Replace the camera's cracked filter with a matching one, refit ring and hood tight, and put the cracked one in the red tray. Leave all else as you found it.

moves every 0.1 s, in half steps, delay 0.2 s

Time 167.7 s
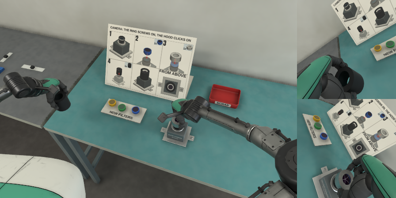C549 R517682375501600499466501594027t515519624i515576625m506545563r490542556l478542551e561598285 L401665393500600500481500402049t515487624i524422625m507424625r490457556l478458551e336620309

R498494500500432500500
R498494498500430500500
R498494498500430500500e485514534
R498494498500428500500
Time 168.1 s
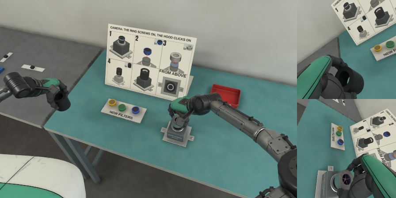C549 R517682375501600499428501570027t516518624i515575625m506545563r490542556l478542551e563607287 L401665393500600500481500402049t515487624i524422625m507424625r490457556l478458551e336620309

R498492500500428500500
R498492498500430500500
R500500496498430500500e461502554
R500502498498438500500
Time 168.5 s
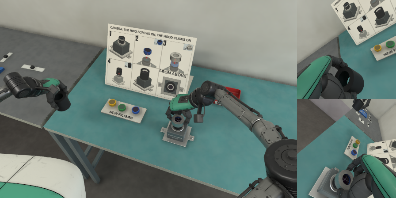C549 R517681375501600501404501528026t515519624i515575625m506545563r490542556l478542551e559609295 L401665393500600500481500402049t515487624i524422625m507424625r490457556l478458551e336620309

R500500500498450500500
R500502496498468500500
R500498498500484500500
hold
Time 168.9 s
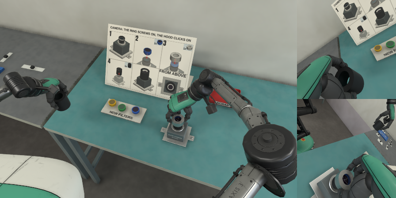C549 R517682375500600500401500489026t515519624i515575625m506545563r490542556l478542551e552609304 L401665393500600500481500402049t515487624i524422625m507424625r490457556l478458551e336619309

hold
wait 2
R500496500
R502492500
R502488500
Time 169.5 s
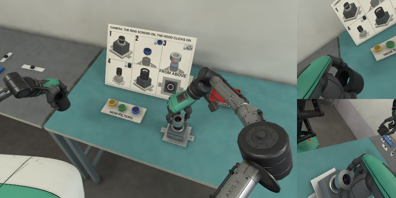C549 R516681375500600500401500485026t515519624i515575625m506545563r490542556l478542551e552609304 L401665393500600500481500402049t515487624i524422625m507424625r490457556l478458551e336619309

R502484500
R500480500
R500478498
R500476498
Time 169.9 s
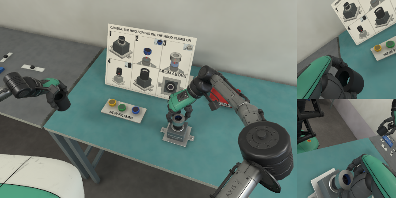C549 R517679375500600500401500485026t515519624i515575625m506545563r490542556l478542551e552608303 L401665393500600500481500402049t515487624i524422625m507424625r490457556l478458551e336619309

R500478496
R500484498
hold
hold
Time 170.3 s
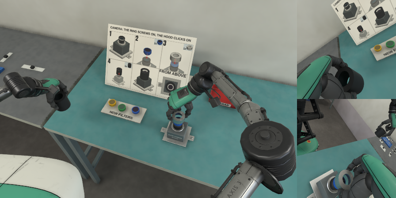C549 R517675374500600500401500485026t515519624i515575625m506545563r490542556l478542551e553607302 L401665393500600500481500402049t515487624i524422625m507424625r490457556l478458551e336619309

hold
R506500499500506498500e507508493 Le498510502
R516500500500512500500
R526500499500520500500
R534494499500526500500
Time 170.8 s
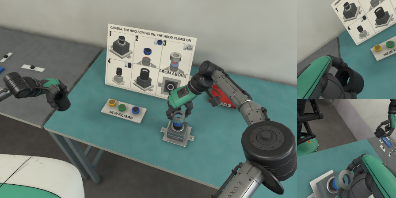C549 R517675375501600500401501488026t515519624i515575625m506545563r490542556l478542551e554608301 L401665393500600500481500402049t515487624i524422625m507424625r490457556l478458551e336621309

R540500494500532500500 Lt505457487
R542498494500534500500
R544496499500536500500
R542496502500536500500
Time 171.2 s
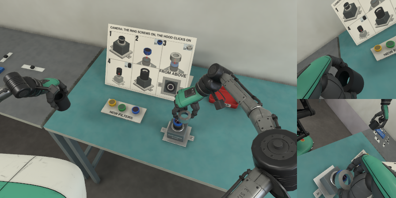C549 R524675374501600500400501507026t515519624i515575625m506545563r490542556l478542551e559608295 L401665393500600500481500402049t516487624i524422625m507424625r490457556l478458551e336621309

R544498499500536500500t503523495r500501500
R544496495500536500500
R546498493500536500500
R548500495502536500500
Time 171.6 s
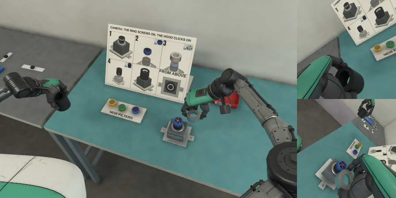C549 R533674374500600499405501531026t515519624i515575625m506545563r490542556l478542551e563609288 L401665394500600500481500402049t516487624i524422625m507424625r490457556l478458551e336621309

R548504497500536500500
R546508497500536500500
R542516498500536500500
R538524496500536500500
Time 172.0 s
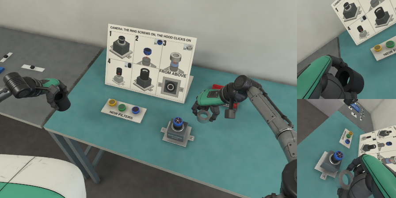C549 R543674373500600499416500554026t515519624i515576625m506545563r490543556l478542551e566610281 L401665393500600500481500402049t516487624i524422625m507424625r490457556l478458551e336621309

R532530497500536500500
R526538495500536498500
R520544496502536498500
R512544499502536500500
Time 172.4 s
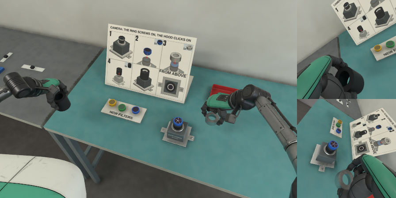C549 R550680373500600499432500573026t515519624i515576625m506545563r490543556l478542551e569613275 L401665393500600500481500402049t516487624i524422625m507424625r490457556l478458551e336621309

R504544500500536500500
R500546500500536500500
R498544500500536500500
R498542502500536500500
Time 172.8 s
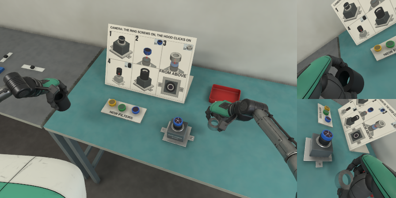C549 R552689372500600499453501588026t515519624i515576625m506545563r490543556l478542551e569615273 L401665393500600500481500402049t516487624i524422625m507424625r490457556l478458551e336621309

R500538502502532500500
R500536502502530500500
R498530500500524500500
R498520500500518500500
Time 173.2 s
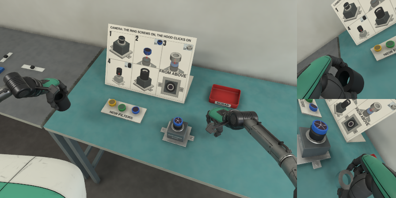C549 R552698373500600500475500597026t515519624i515576625m506545563r490543556l478542551e569614274 L401665393500600500481500402049t516487624i524422625m507424625r490457556l478458551e336621309

R498510498
Lt503457487
hold
hold
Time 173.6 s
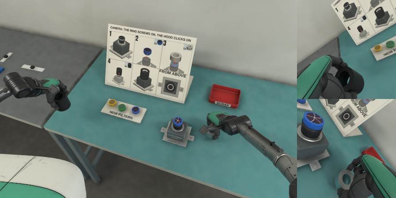C549 R552701373499600500485500599026t515519624i515576625m506545563r490543556l478542551e568613276 L401665393500600500481500402049t516487624i524422625m507424625r490457556l478458551e336621309

R502500500
R502502500
R500506500
R500506500
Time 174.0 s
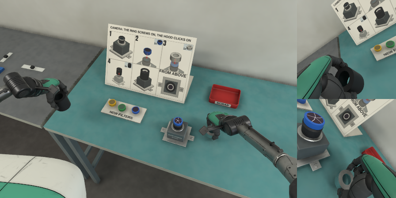C549 R552702373499600500485500599026t515519624i515576625m506545563r490543556l478542551e568613276 L401665393500600500481500402049t516487624i524422625m507424625r490457556l478458551e336621309

R500506498t501523495
R500504498
R500506498
R500506498
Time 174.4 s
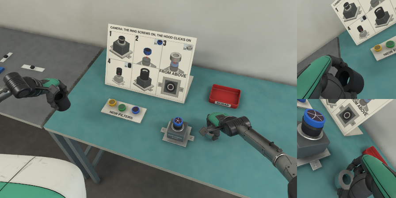C549 R552703373499600500485500599026t515519624i515576625m506545563r490543556l478542551e568613277 L401665393500600500481500402049t516487624i524422625m507424625r490457556l478458551e336621309

R500506498
R500504498
R502504498
R502504500
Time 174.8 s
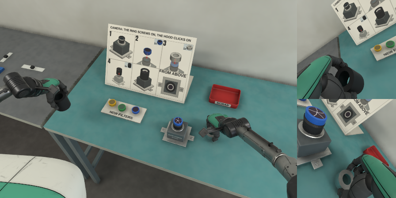C549 R552704372499600500485500599026t515519624i515576625m506545563r490543556l478542551e568613277 L401665393500600500481500402049t516487624i524422625m507424625r490457556l478458551e336621309

R504506500
R500498500
hold
R500500500
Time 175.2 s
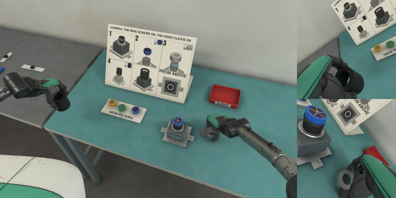C549 R552704372499600500485500599026t515519624i515576625m506545563r490543556l478542551e568613277 L401665393500600500481500402049t516487624i524422625m507424625r490457556l478458551e336621309

hold
hold
hold
Rt501513498i501489499
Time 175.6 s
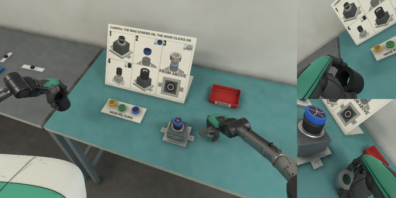C549 R552704372499600500485500599026t515519624i515576625m506545563r490543556l478542551e568613277 L401665393500600500481500402049t516487624i524422625m507424625r490457556l478458551e336621309

Rt500501500i500499500
Rt500499500i500501500
Rt500499500i500501500
Rt500498500i500502500
Rt500498500i500502500
Rt500491500i500508500m500499504r500498502l500499501
Rt500490500i500512500m500500506r500498506l501498505 Lt502457487m499518495
Rt500493500i500512500m500500506r500500505l500499504
Ri501508500m500500506r500500503l500499503
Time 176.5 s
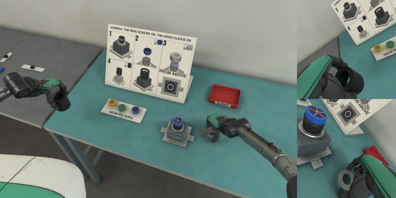C549 R552704372499600500485500599036t515512625i515582625m506544565r490541557l478541552e568613277 L401665393500600500481500402049t516487624i524422625m507424625r490457556l478458551e336621309

Ri501501500m500499505r500500502l500500502
Ri500496500m500499504r500499505l501499504
hold
Rt501504500i500497500
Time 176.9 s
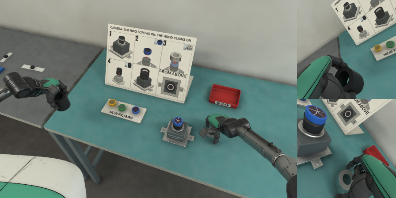C549 R552705372499600500485500599045t515507625i516591625m506544573r490541562l478540556e568613277 L401665393500600500481500402049t514487624i524422625m506423626r490457556l478458551e336621309

Rt501513499i501489500m500500498r500500499l500500499
R500498500t500501500i500498500m500500501r500500501l500500501
R500488500t500506500i500491500m500500499r500500499l500500499
R500476500t499492500i499505500m500500501r500500501l500500501
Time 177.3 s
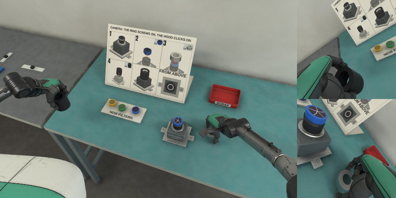C549 R552704372499600500485500599034t515514624i516583626m506543573r490540565l479539559e568613277 L401665393500600500481500402049t514487624i524422625m506423626r490457556l478458551e336621309

R500456500t500494500i500504500 Lt505458487m500519494
R500444500
R500430500500504500500
R498424500500506500500
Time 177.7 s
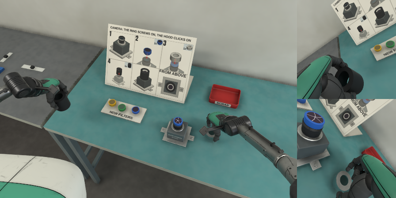C549 R552699372499600500485500599041t515508625i515586626m506543574r490540566l479539559e569613273 L401665393500600500481500402049t514487624i524422625m507423626r490457556l478458551e336621309

R496422500500506500500
R490424501498506498500
R476430502498508498500
R460438502500508500500
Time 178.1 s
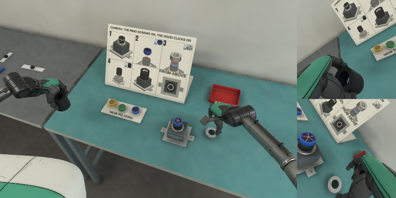C549 R551684372499600500488500599043t515507625i515586626m506543574r490540566l479539560e570614268 L401665393500600500481500402049t514487624i524422625m507423626r490457556l478458551e336621309

R442458504500506500500
R430478503500506500500
R424494504498506500500
R422498504500508500500 Lt506458487
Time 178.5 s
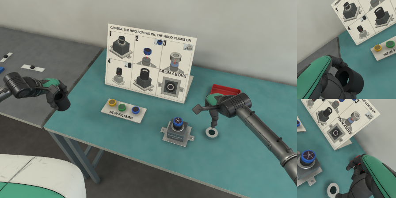C549 R544674373500600500493500600043t515507625i515586626m506543574r490540566l479539560e570611268 L401665393500600500481500402049t514487624i524422625m507423626r490457556l478458551e336621309

R422498506500506500500
R422500504500506500500e478468542
R432506503500506500500
R444516502500506502500
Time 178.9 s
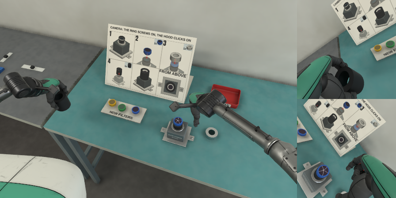C549 R527673374500600499498501600043t515507625i515586626m506543574r490540566l479539560e565601278 L401665393500600500481500402049t516487624i524422625m507424626r490457556l478458551e336620309

R464526500500504502500
R482528500500504500500
R496518500
hold
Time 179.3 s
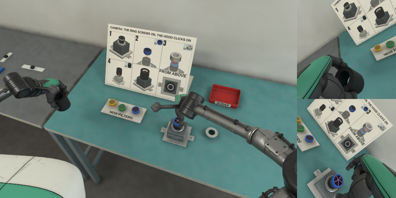C549 R517676375500600499502501600043t515507625i515586626m506543574r490540566l479539560e562598284 L401665393500600500481500402049t517487624i524422625m507424626r490457556l478458551e336620309

hold
hold
R500500498
Rt500502500i500499500 Lt503457487i497523495
R500504500t500505500i500496500
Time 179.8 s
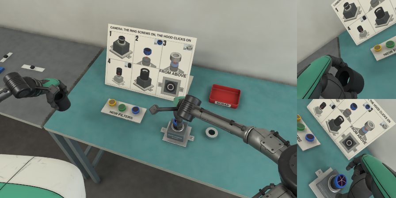C549 R517678375500600499503501600043t515507625i515586626m506543574r490540566l479539560e562598285 L401665393500600500481500402049t517487624i524422625m507424626r490457556l478458551e336620309

R500508500
R498514500502500502500t500504500i500496500
R498518500
R498518500t500509499i500491499m500500498r500500498l500500498
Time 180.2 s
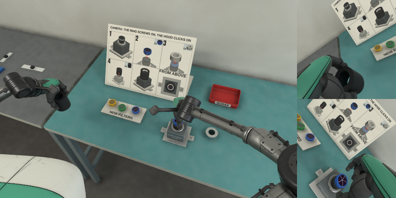C549 R517680375500600500503500600036t515512625i515582626m506543574r490540566l479539560e562599285 L401665393500600500481500402049t516487624i524422625m507423626r490457556l478458551e336620309

R498514500t500499500i500499500m500500501r500499500l501500500
Rt500507499i500492499m500500499r500500499l500500499
Rt500497500i500503500m500500501r500500501l500500501 Lt502458487
hold
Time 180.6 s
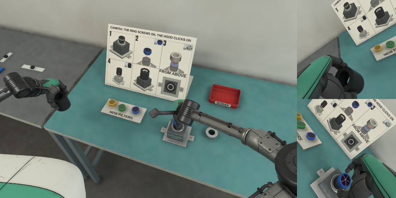C549 R516683375500600500503500600030t515515624i515577625m506543574r490540565l479539559e561600286 L401665393500600500481500402049t516487624i524422625m507423626r490457556l478458551e336620309

hold
R500500500500498500500
hold
hold
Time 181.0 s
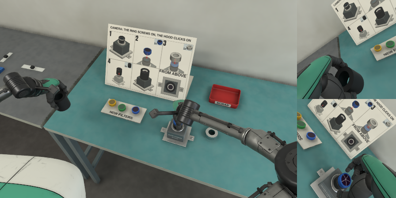C549 R516683375500600500502500600032t515514624i515580625m506543574r490540566l479539559e561600286 L401665393500600500481500402049t515487624i524422625m507423626r490457556l478458551e336620309

hold
Rt500506500i500495500
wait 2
Rt500504500i500496500
Rt500503500i500496500
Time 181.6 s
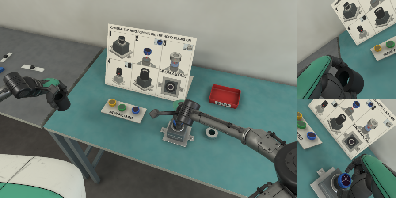C549 R516683375500600500502500600026t515519624i515576625m506543574r490540566l479539559e561600286 L401665393500600500481500402049t515487624i524422625m507423626r490457556l478458551e336620309

Rt500503500i500496500
Rt500503500i500496500
Rt500504500i500496500
Ri500501500
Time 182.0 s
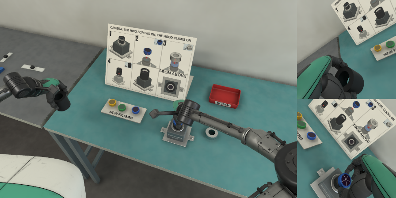C549 R516683375500600500502500600019t515523624i515571625m506543574r490540566l479539559e561600286 L401665393500600500481500402049t515487624i524422625m507423626r490457556l478458551e336620309

Ri500497499
Rt501507498i501491498m500500498r500500497l500500498
Rt501511497i501487497m500500497l501500497
Rt501511497m500500497r500500497
Rt501512498m500500497r500500497l501501497
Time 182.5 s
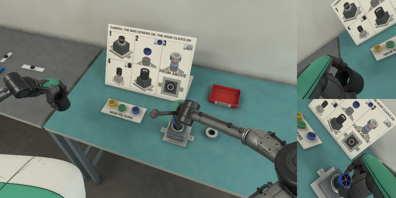C549 R516683375500600500502500600018t515524624i516570625m506543572r490540564l479539558e561600286 L401665393500600500481500402049t515487624i524422625m507423626r490457556l478458551e336620309

Ri501488498m500500497r500500497
Rm500500497r500500497l500500498
Rm500500497r500500497l500500498
hold
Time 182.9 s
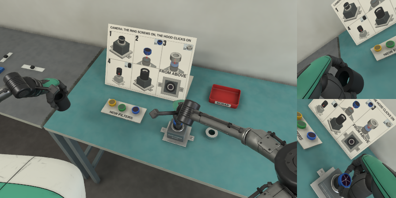C549 R516683375500600500502500600017t515524624i515570625m506543568r490540560l479540555e561600286 L401665393500600500481500402049t515487624i524422625m507423626r490457556l478458551e336620309

R500496498i502488497m500500497r500501497l500501498
R500492498
R500488498
R500488500t500512497m500501498r500501499l500501499
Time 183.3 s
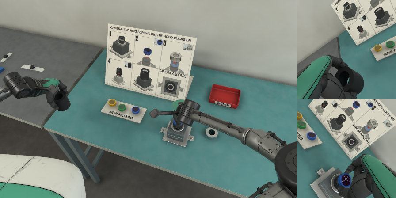C549 R516682375499600500502500600017t515524624i515569625m506543565r490541557l479540552e562600286 L401665393500600500481500402049t515487624i524422625m507423626r490457556l478458551e336620309

R500486500
R498484500
R498480500m500501499r499501499
R498476500
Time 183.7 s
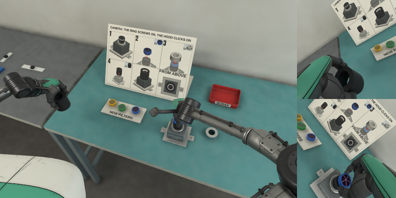C549 R516680375500600500502500600018t515524624i515569625m506544563r490542557l478541551e562599285 L401665393500600500481500402049t515487624i524422625m507423626r490457556l478458551e336620309

R500482500
hold
hold
hold
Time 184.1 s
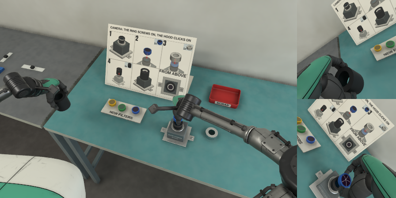C549 R516676375499600500502500600018t515524624i515569625m506545562r490542556l478541551e562598284 L401665393500600500481500402049t515487624i524422625m507423626r490457556l478458551e336620309

R511496509500504500500
R524492518500506500500
R539488526500508500500
R547486531500510500500
R558482538500514500500
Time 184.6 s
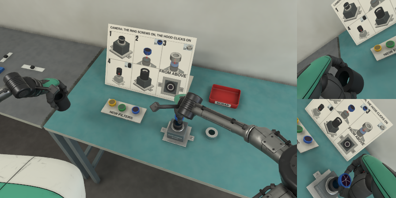C549 R519676377499600500504500600018t515524624i515569625m506545562r490542556l478541551e562598285 L401665393500600500481500402049t515487624i524422625m507423626r490457556l478458551e336620309

R563478546500514500500
R568478551502514498500
R568480553502514498500 Lt504458487
R570482551500516500500
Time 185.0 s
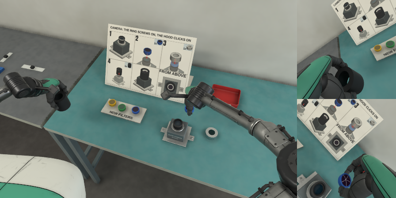C549 R531672385499600500513500599018t515524624i515569625m506545562r490542556l478541551e560597287 L401665393500600500481500402049t515487624i524422625m507423626r490457556l478458551e336620309

R571480549500516500500
R569480549500516500500
R568478551502514498500
R566476552502516498500
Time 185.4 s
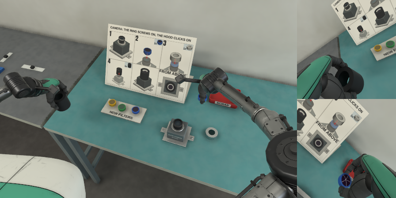C549 R545668396499600500524500597018t514524624i515569625m506545562r490542556l478541551e557597292 L401665393500600500481500402049t515487624i524422625m507423626r490457556l478458551e336620309

R568474551502516498500
R567476549500516500500t502512497r500501500
R567480545500514500500
R561482544502514498500
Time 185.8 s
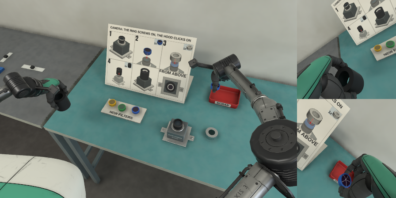C549 R559664406500600500534500594018t514524624i515569625m506545562r490542556l478541551e552599300 L401665393500600500481500402049t515487624i524422625m507423626r490457556l478458551e336620309

R554484541502512498500
R542488534502510498500
R533492523500508498500
R517494512
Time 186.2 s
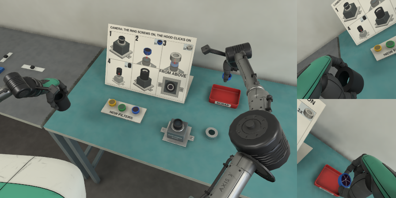C549 R571661414500600500542500591018t515524624i515569625m506545562r490543556l478541551e545605310 L401665393500600500481500402049t515487624i524422625m507423626r490457556l478458551e336620309

hold
R502498500502500500500
hold
hold
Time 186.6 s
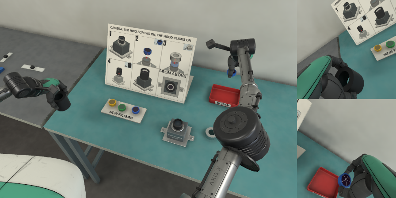C549 R574660417500600499544500590018t515524624i515569625m506545562r490543556l478541551e542607313 L401665394500600500481500402049t515487624i524422625m507423626r490457556l478458551e336620309

R498500500 L500498500
R498506500e504506500 Le498506502
R498514500 L500496498
R500522500e508520499 L500498498e496518504
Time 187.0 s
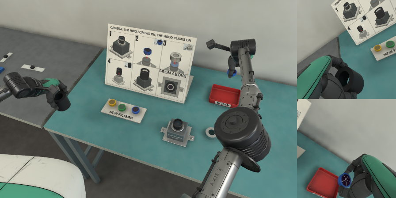C549 R574660417500600500544500590018t515524624i515569625m506545562r490543556l478541551e542607312 L401665393500600500481500402049t515487624i524422625m507423626r490457556l478458551e336620309

R500520502e510522499 Le496518504
R500534498498500500500e514530499 Le497528506
R500534500e516530498 Le495526509
R500538500e516534498 L500496500e495530511
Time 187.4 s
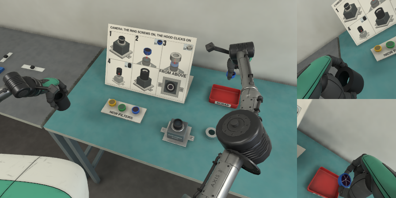C549 R573665417500600500544500590018t515524624i515569625m506545562r490543556l478541551e544612312 L401665393500600500481500402049t515487624i524422625m507423626r490457556l478458551e335624310

R500542500e518536498 Le495534511
R500540500e518538496 Le497536512
R500544500e518540498 Le497536512
R500546498e518542498 Le497538514
